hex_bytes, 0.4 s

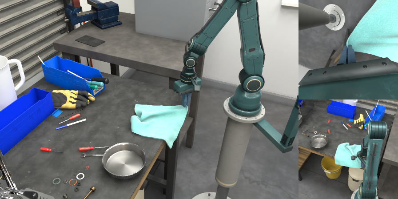R 164 753 1000, 0 100 0, -87 -1 -49, 2. Camera 1675, 0 59 81, 100 0 0

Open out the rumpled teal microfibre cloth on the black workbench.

76071980181C802721FFF
